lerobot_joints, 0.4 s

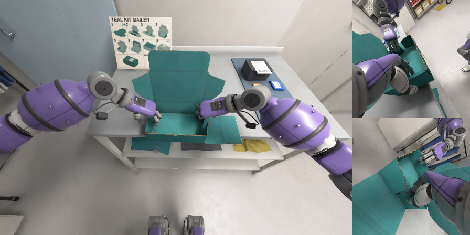R joints 53 47 -41 108 75 -56 -67, 482 -120 872, 43 7 -90, -8 100 3, 0, tips 16 41 124, 21 53 125, 5 52 124, -12 51 120. L joints 71 50 -60 109 83 -64 -41, 439 114 886, 7 4 -100, -6 100 4, 28, tips 15 -25 124, 24 -68 125, 6 -68 125, -10 -40 66. Torso joints 451. Base. Head 0 54. Camera 150 0 1326, 58 0 -81, 0 -100 0
{"right_j1.pos": 52.9, "right_j2.pos": 47.1, "right_j3.pos": -41.3, "right_j4.pos": 107.9, "right_j5.pos": 74.9, "right_j6.pos": -56.3, "right_j7.pos": -67.0, "right_grip.pos": 0, "right_thumb_x.pos": 16.1, "right_thumb_y.pos": 41.1, "right_thumb_z.pos": 123.8, "right_index_x.pos": 21.0, "right_index_y.pos": 53.1, "right_index_z.pos": 124.8, "right_middle_x.pos": 5.2, "right_middle_y.pos": 52.5, "right_middle_z.pos": 124.2, "right_ring_x.pos": -12.2, "right_ring_y.pos": 51.4, "right_ring_z.pos": 120.2, "left_j1.pos": 71.2, "left_j2.pos": 50.1, "left_j3.pos": -59.7, "left_j4.pos": 108.5, "left_j5.pos": 82.9, "left_j6.pos": -63.9, "left_j7.pos": -41.1, "left_grip.pos": 29, "left_thumb_x.pos": 14.7, "left_thumb_y.pos": -25.0, "left_thumb_z.pos": 124.3, "left_index_x.pos": 24.0, "left_index_y.pos": -68.4, "left_index_z.pos": 124.9, "left_middle_x.pos": 5.9, "left_middle_y.pos": -68.1, "left_middle_z.pos": 125.2, "left_ring_x.pos": -10.3, "left_ring_y.pos": -40.0, "left_ring_z.pos": 66.3, "t1.pos": 451.2, "forward.pos": 0.0, "left.pos": 0.0, "turn_left.pos": 0.0, "pan.pos": 0.0, "tilt.pos": 54.5}

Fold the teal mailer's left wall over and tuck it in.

{"right_j1.pos": 52.7, "right_j2.pos": 47.5, "right_j3.pos": -41.0, "right_j4.pos": 107.5, "right_j5.pos": 75.7, "right_j6.pos": -56.1, "right_j7.pos": -67.9, "right_grip.pos": 0, "right_thumb_x.pos": 15.8, "right_thumb_y.pos": 39.9, "right_thumb_z.pos": 123.9, "right_index_x.pos": 20.3, "right_index_y.pos": 54.4, "right_index_z.pos": 124.7, "right_middle_x.pos": 4.8, "right_middle_y.pos": 53.5, "right_middle_z.pos": 124.3, "right_ring_x.pos": -12.3, "right_ring_y.pos": 53.0, "right_ring_z.pos": 120.3, "left_j1.pos": 71.2, "left_j2.pos": 50.0, "left_j3.pos": -59.7, "left_j4.pos": 108.5, "left_j5.pos": 82.9, "left_j6.pos": -63.9, "left_j7.pos": -41.1, "left_grip.pos": 29, "left_thumb_x.pos": 14.7, "left_thumb_y.pos": -24.9, "left_thumb_z.pos": 124.4, "left_index_x.pos": 24.0, "left_index_y.pos": -68.5, "left_index_z.pos": 124.9, "left_middle_x.pos": 5.8, "left_middle_y.pos": -68.3, "left_middle_z.pos": 125.2, "left_ring_x.pos": -10.3, "left_ring_y.pos": -39.9, "left_ring_z.pos": 66.3, "t1.pos": 451.1, "forward.pos": -0.1, "left.pos": -0.1, "turn_left.pos": 0.0, "pan.pos": 0.2, "tilt.pos": 54.4}
